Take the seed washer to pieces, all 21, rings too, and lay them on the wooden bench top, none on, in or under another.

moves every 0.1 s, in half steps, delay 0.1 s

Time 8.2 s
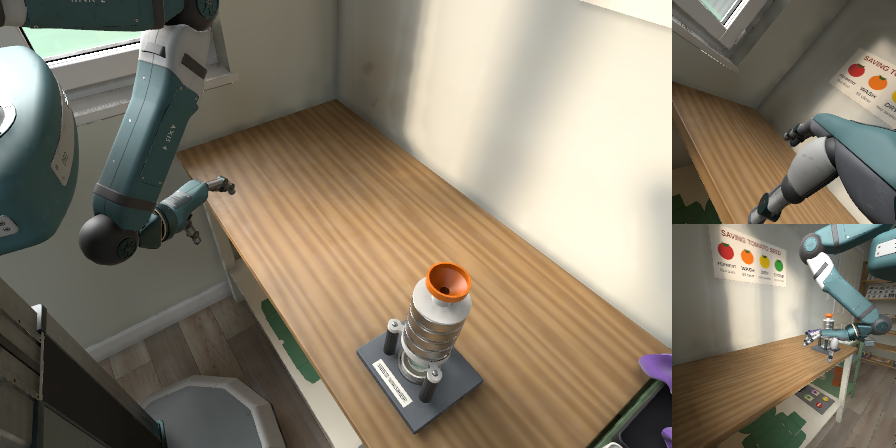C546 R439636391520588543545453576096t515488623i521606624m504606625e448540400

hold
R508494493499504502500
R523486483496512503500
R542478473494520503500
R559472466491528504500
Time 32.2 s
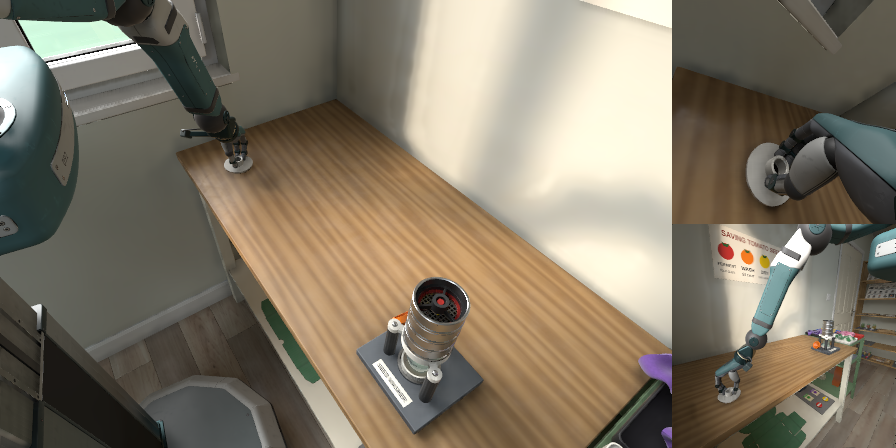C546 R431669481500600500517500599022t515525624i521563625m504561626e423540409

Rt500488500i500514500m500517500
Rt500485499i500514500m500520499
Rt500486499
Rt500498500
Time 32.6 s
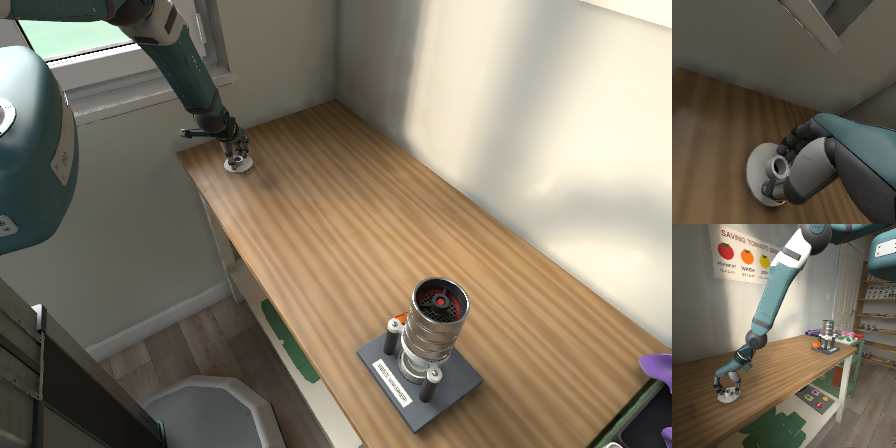C546 R431669481500600500517500599046t515514624i521575625m504576625e423540409

Rt500504500m500499500
Rt500505501m500497501
hold
Rm500498500
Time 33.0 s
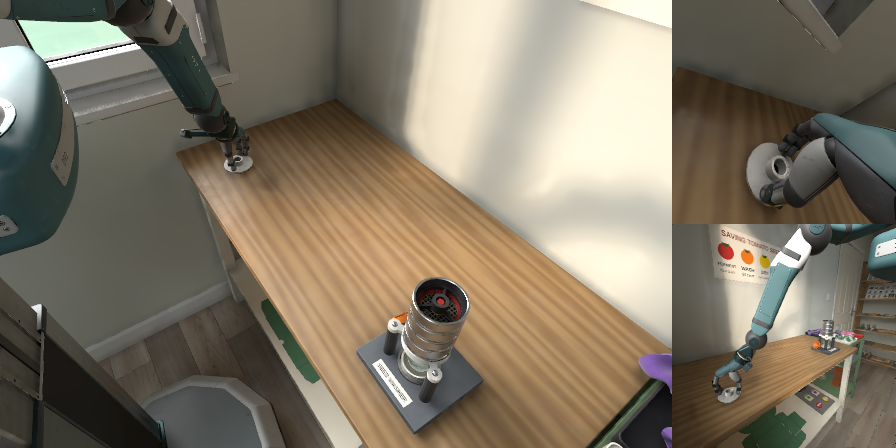C546 R431669481500600500517500599052t515513624i521579625m504581625e423540409

Rt500501500
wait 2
R501486498
R503470499
R503450499
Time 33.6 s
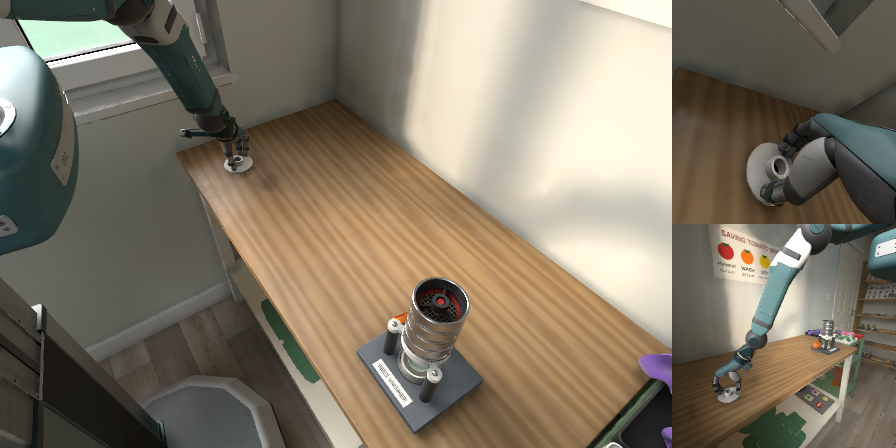C546 R431668481500600500517500599050t515514625i521579625m504580625e423539409

R504438497
R519430485500504500500
R539432474500508500500
R561442463498512499500
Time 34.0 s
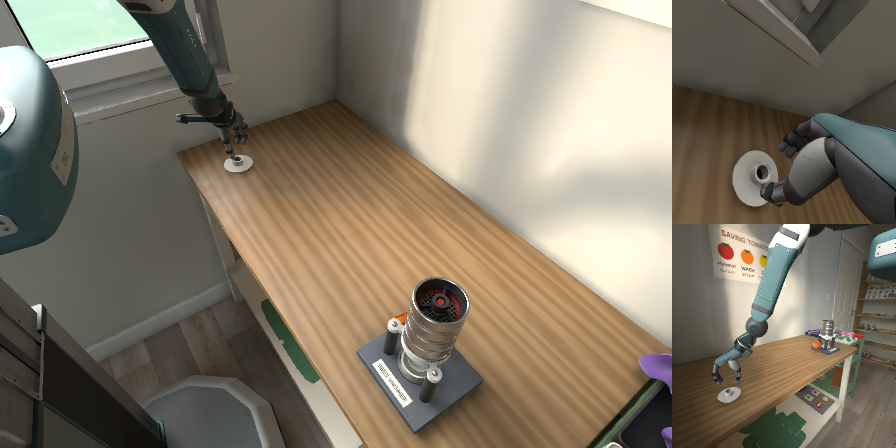C546 R433656480500600500518500598050t515514625i521579625m504580625e424525411

R575456454497516501500
R581466448497518501500
R580468445500518500500
R580466445500516500500
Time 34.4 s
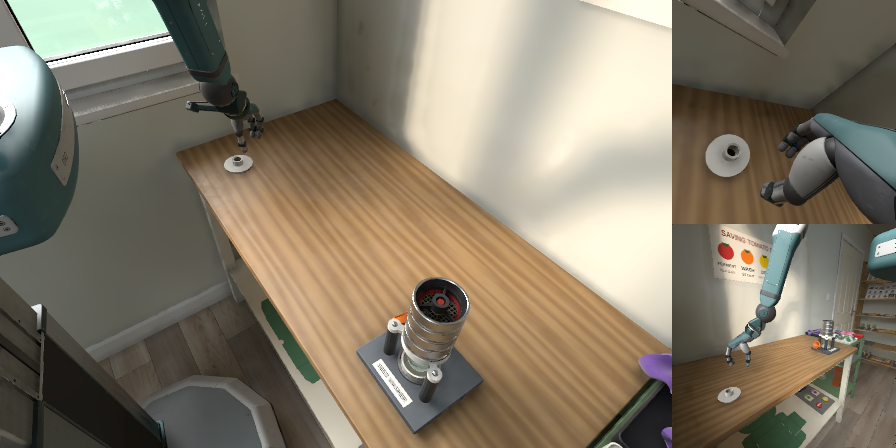C546 R447646470500600500528500596050t515514625i521579625m504580625e433513408

R581468444498516499500
R581470444498518499500
R580470445500518500500
R581468448500518500500
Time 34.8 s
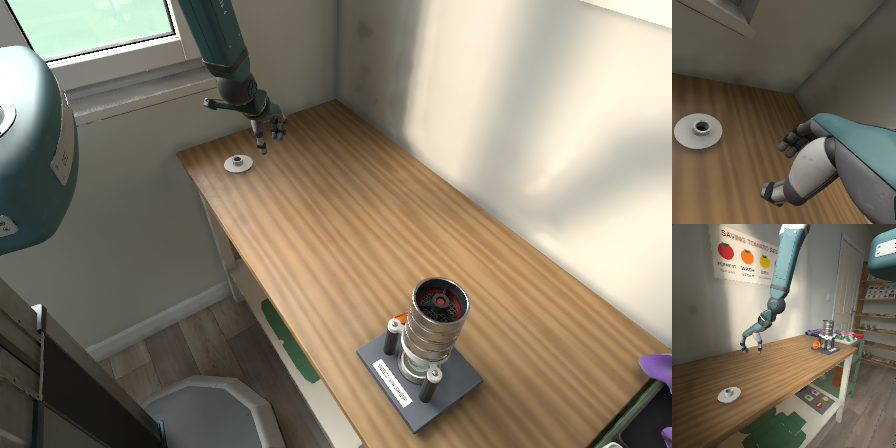C546 R462640459500600500540500592050t515514625i521579625m504580625e442504404

R580468450500518500500
R581468448500518500500
R581468446497520501500
R581468444497520501500
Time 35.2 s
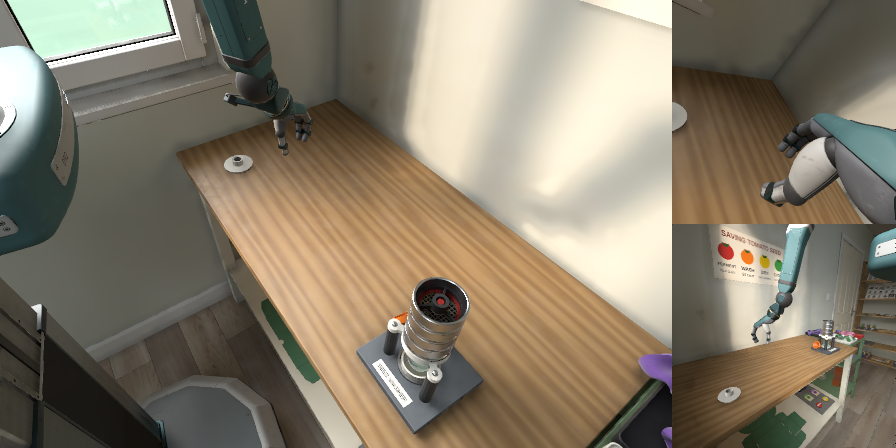C546 R478633449500600500552500585050t515514625i521579625m504580625e451497397

R575470441500518500500
R572468434501518498500
R567468427500520500500
R558470422500520500500
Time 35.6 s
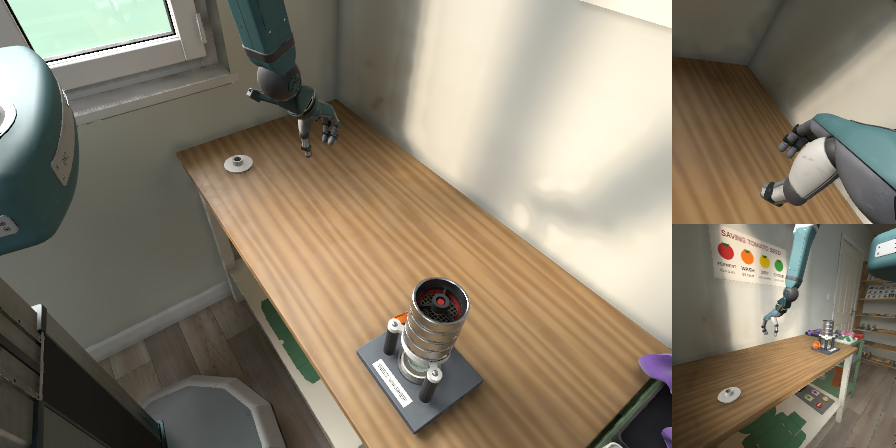C546 R493626437500600500563500578050t515514625i521579625m504580625e459491389

R553472419500518500500
R549474415498518499500
R545476413498520499500
R543474412500520500500
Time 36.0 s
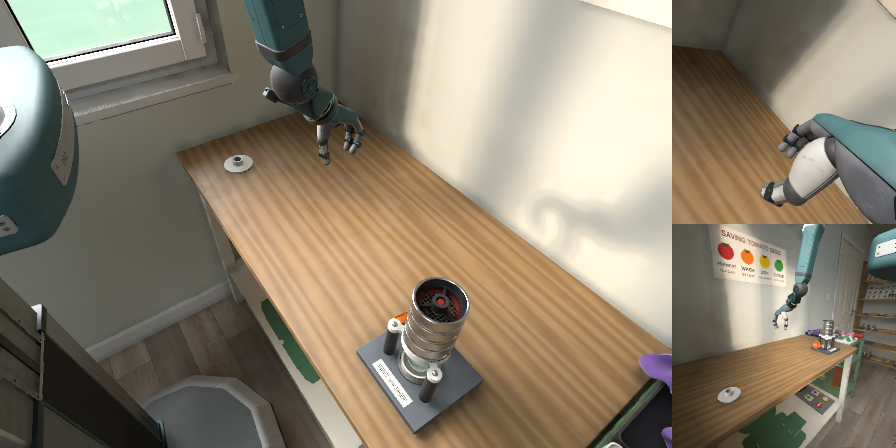C546 R505620418500600500574500567050t515514625i521579625m504580625e467482377

R542474409500520500500
R542474409497520501500
R541474408499520502500
R540474410500522500500
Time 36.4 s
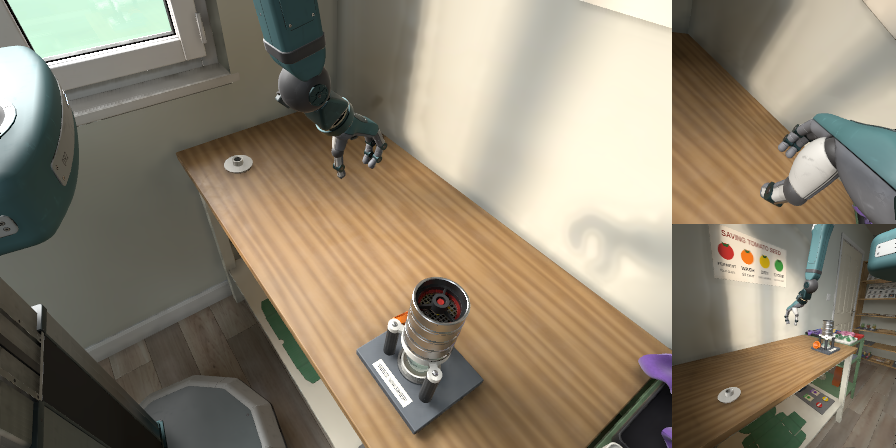C546 R512615402500600500582500557050t515514625i521579625m504580625e470478369

R540476410500522500500
R541476408498522499500
R542476409498522499500
R542476409500522500500
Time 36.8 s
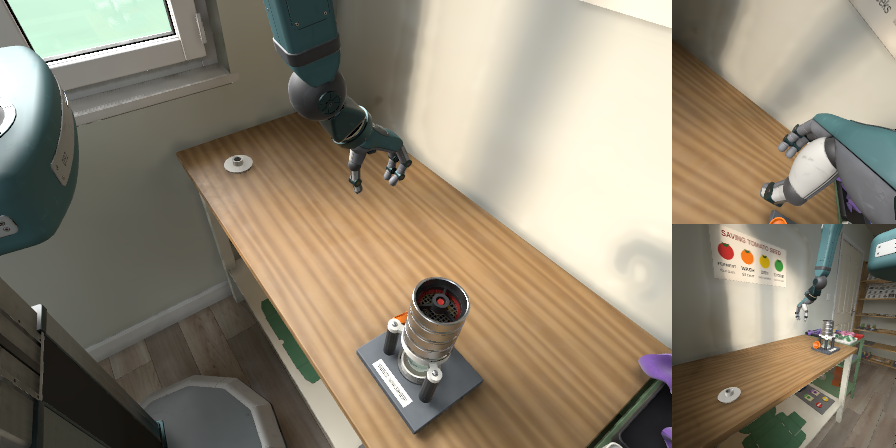C546 R520610384500600500590500543050t515514625i521579625m504580625e473473358

R539478407500522500500
R535478405498522499500
R530482403497522501500
R525486400499522502500
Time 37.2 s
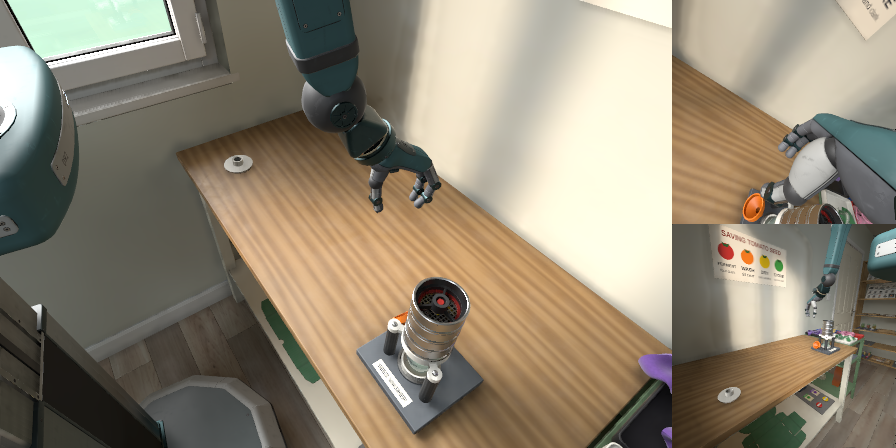C546 R528605366500600500596500528050t515514625i521579625m504580625e474469346

R520492400500522500500
R515496397498522499500
R512500398498522499500
R510500410500520500500
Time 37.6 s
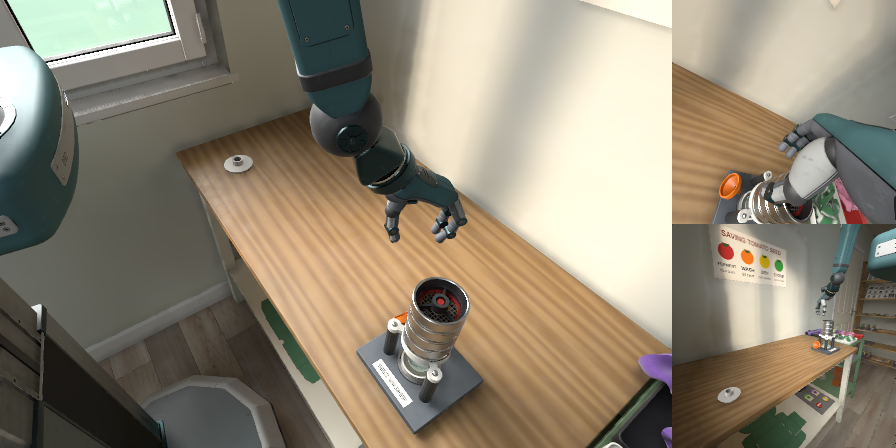C546 R532603346500600500599500512050t515514625i521579625m504580625e475467335

R509498425500516500500
R505498444498512499500
R503498461498508499500
R501498478
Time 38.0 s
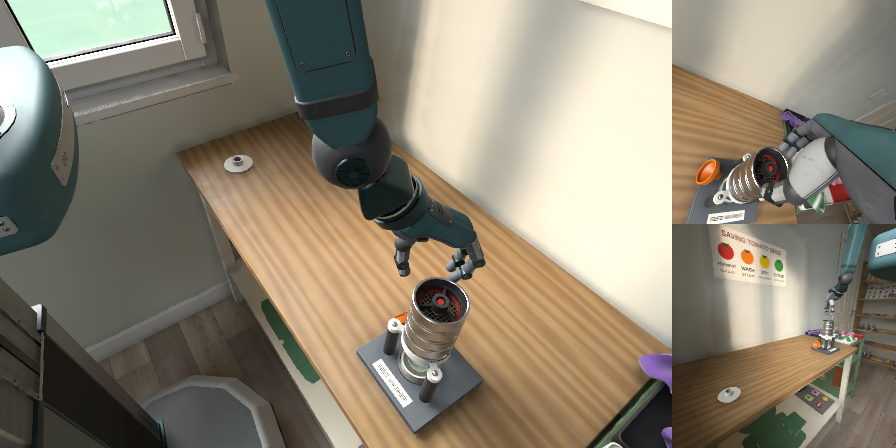C546 R533603331500600500600500500050t515514625i521579625m504580625e476467327

hold
hold
hold
Rt500499500i500502501m500499500
Rt500494501i499508502m500490497
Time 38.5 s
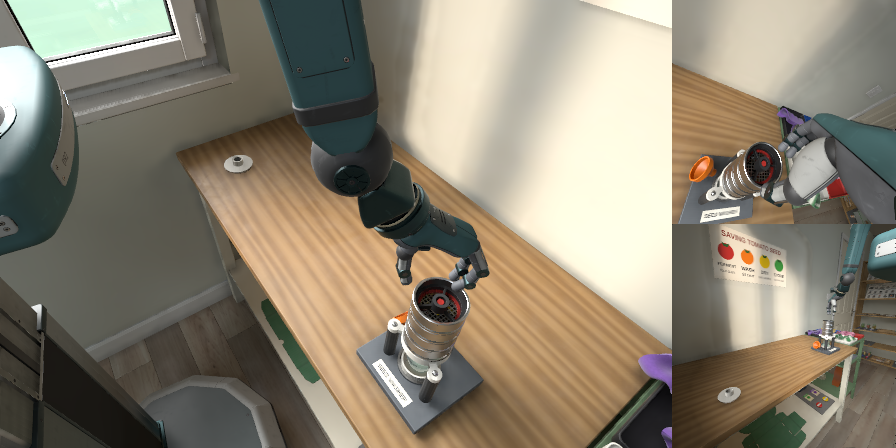C546 R533603328500600500600500499050t515514625i521579625m504580625e475467326

Rt500484501i496517501m501472479
Rt500478499i495521498m502467460
Rt500481498i495517497m501479461
Rm501492476
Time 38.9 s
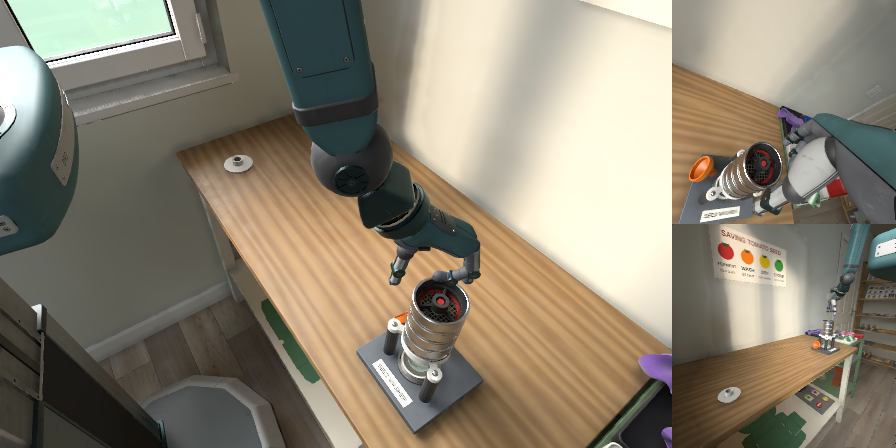C546 R533603328500600500600500499063t515496625i517600626m505547594e475467325

Rt500495499m501499489
Rm500499494
Rt500499500m500500496
Rt500502501i500497501
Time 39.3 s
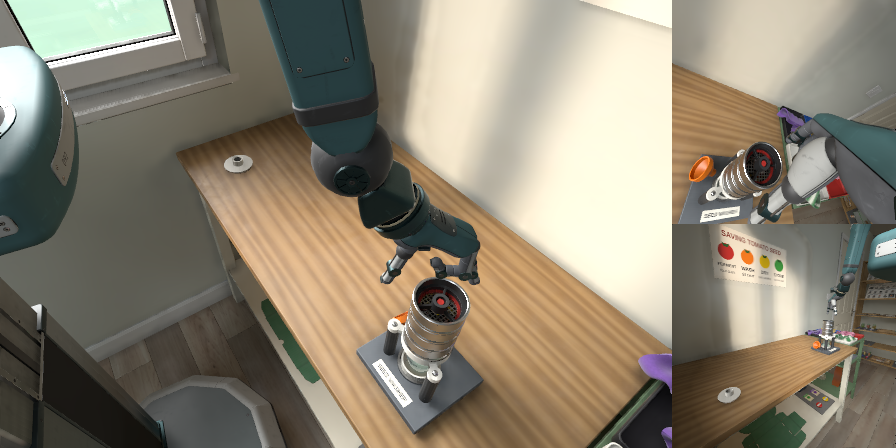C546 R533603328500600500600500499071t515488623i515604624m506544576e475467325

R500502500502502501500t500511501i500487501
R502506501504506500500t500512501i500487501
R504508500507510499500t500513500i500490499
R505510498508512498500t500512500i500491500
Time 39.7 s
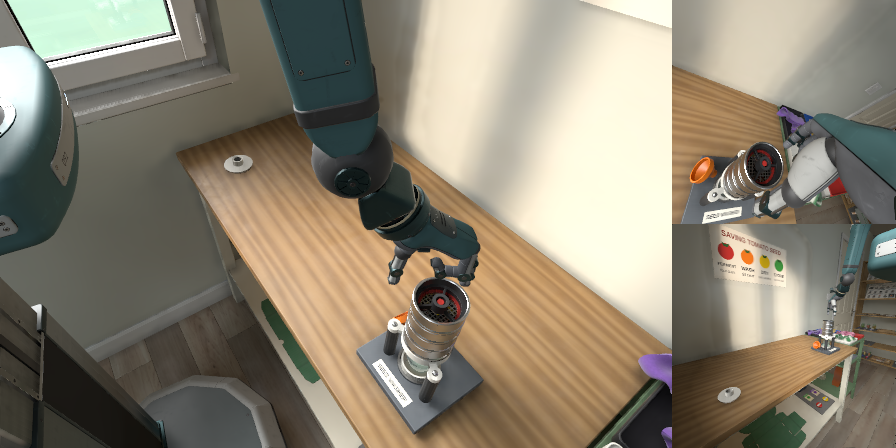C546 R534603328500600502600500496053t515499624i515591626m506544575e476467325

R506512497511516497500t500513500i500489500
R508516498514518496500t500513500i500488500
R508516498514520496500t500511500i500489500
R508518498514520496500t500510500i500495500
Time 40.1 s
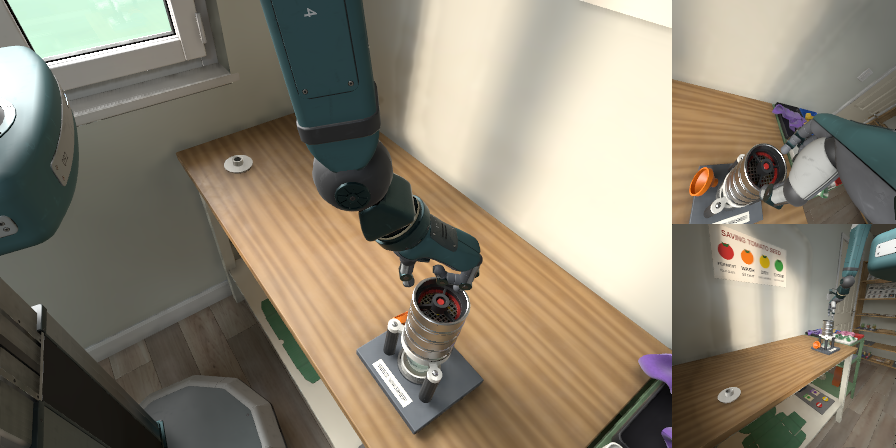C546 R535606328503599510599499484031t515514624i515578625m506544575e478470325

R508516498515520497500t500508500i500495500
R508516498515520497500t500499500i500496500
R508516498516520495500t500499500i500498500
R508518498515520494500t500502499i500497499
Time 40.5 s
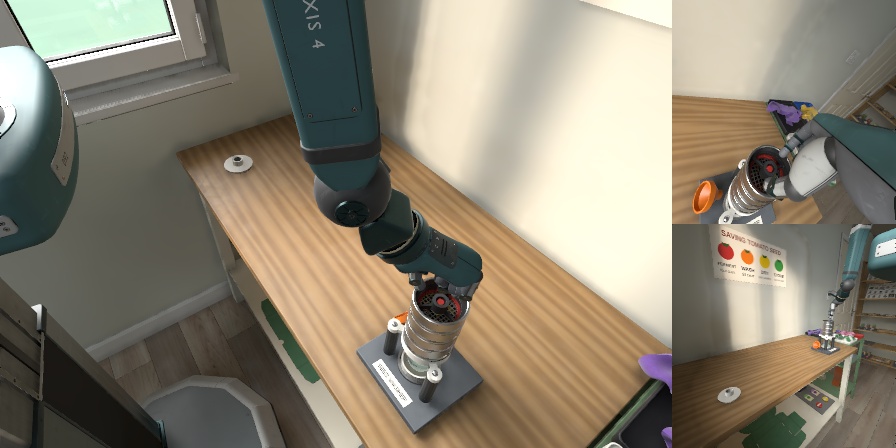C546 R537609328508598520595499470022t515521624i515571626m506544575e481474324

R506518497514518496500t500501500i500498500
R505514496511514497500t500502500i500497500
R504510497508510498500t500506499i500493499m500500498
R504506497505508498500t500501500i500499500m500500499
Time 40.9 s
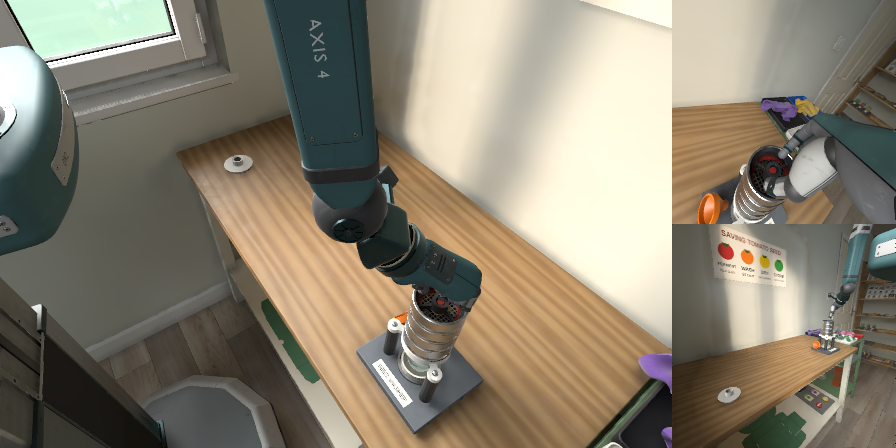C546 R539613328513595527591499459019t515522624i516569625m506544574e483478323

Rt500501500i500502500m500500501
R500502500502502501500t500499501m500500501
hold
hold
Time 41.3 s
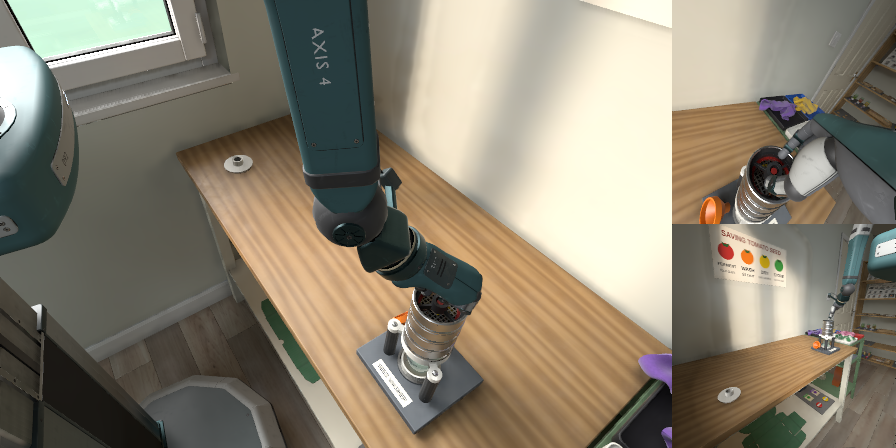C546 R539613328514595529590500456017t515524624i516569625m506544574e484479323

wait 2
R500502500
R500506500
R500510500
R500510500
R500508500
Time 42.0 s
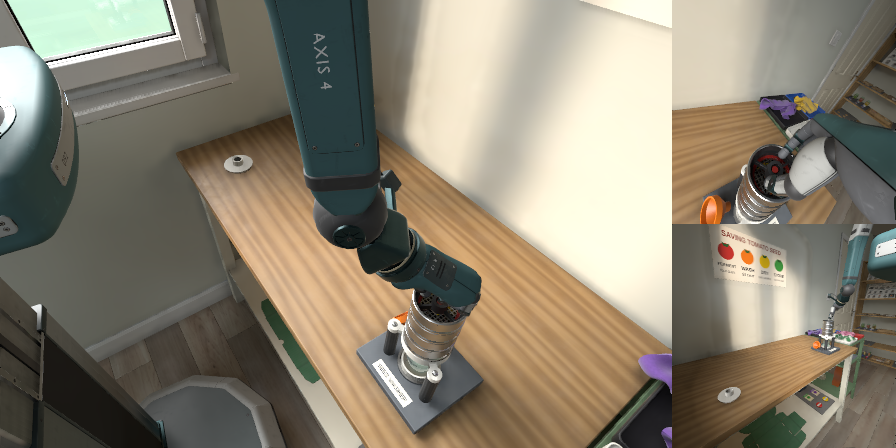C546 R539615328514595529590501456018t515524625i516569625m506544574e484480323

R500508500
R498508499
R498508499
R500508500
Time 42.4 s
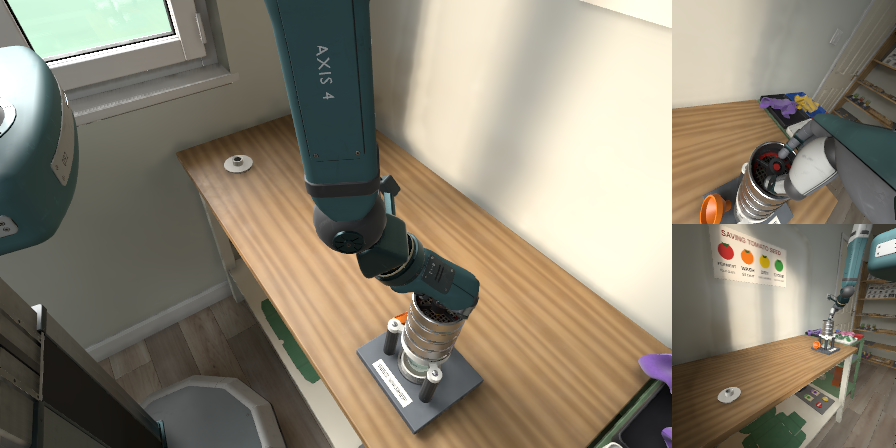C546 R539616328514595529590501456018t515524625i516569625m506544574e485482323

R502508501
R500510500
R501510498
hold
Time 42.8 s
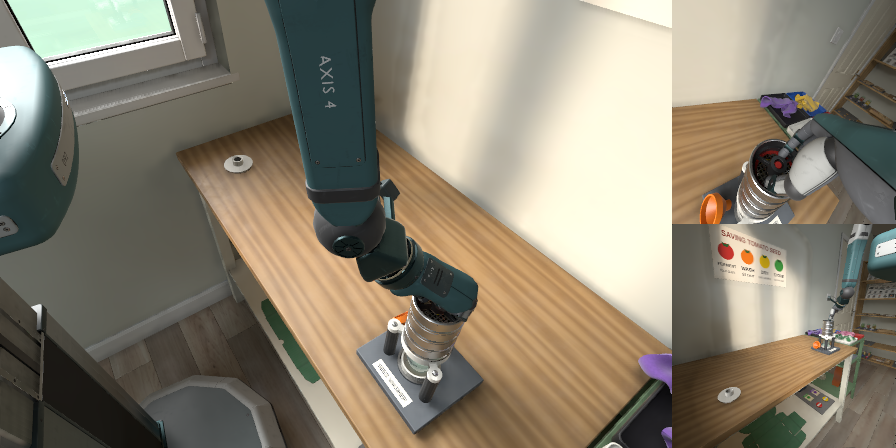C546 R539618328514595529590500456018t515524625i516569625m506544574e486483323

R500500500i499501500
hold
hold
Ri500502501
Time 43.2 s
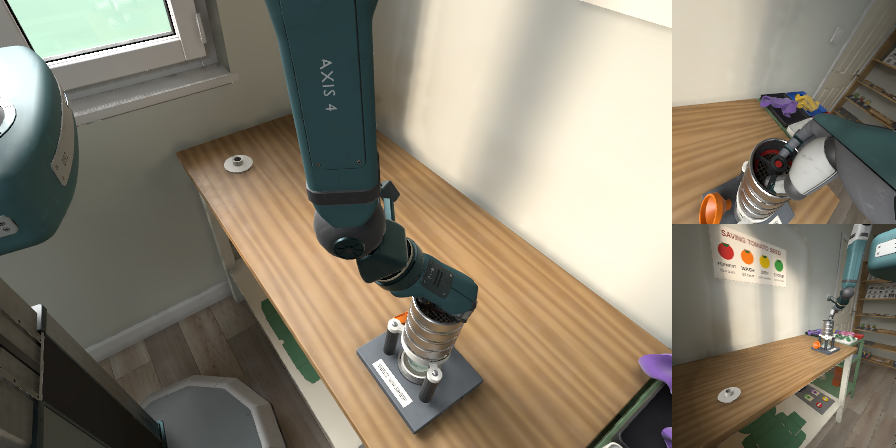C546 R539618328514595529590500456017t515524625i515569625m506544574e486483323

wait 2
Rt500502500i500498500
Rt500508498i501492498m500500499
R500502500t500513497i501487497m500500497
Rt499500500i499500500m500500501
